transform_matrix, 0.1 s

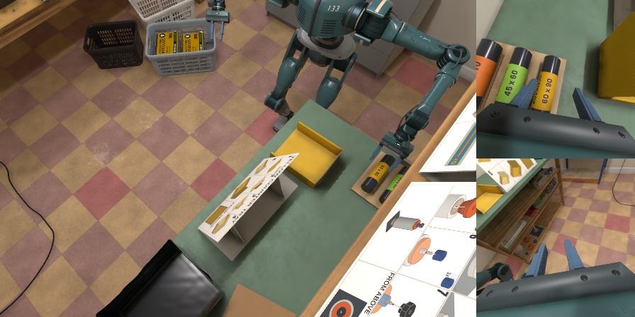R 308 -418 948, 70 38 -61, 47 -88 -1, 33. L 449 537 913, 58 -5 -81, -8 -100 0, 71. Base. Camera 1169 415 2038, -32 -29 -90, -60 80 -4
right matrix: 0.539 0.473 0.696 0.308 0.283 -0.881 0.379 -0.418 0.793 -0.008 -0.609 0.948; gripper: 0.033
left matrix: 0.808 -0.081 0.584 0.449 -0.067 -0.997 -0.046 0.537 0.586 -0.002 -0.811 0.913; gripper: 0.071
base: 0.000 0.000 0.000

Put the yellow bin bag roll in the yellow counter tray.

right matrix: 0.540 0.473 0.696 0.308 0.283 -0.881 0.379 -0.418 0.793 -0.008 -0.609 0.948
left matrix: 0.816 -0.072 0.574 0.449 -0.060 -0.997 -0.039 0.553 0.576 -0.003 -0.818 0.893
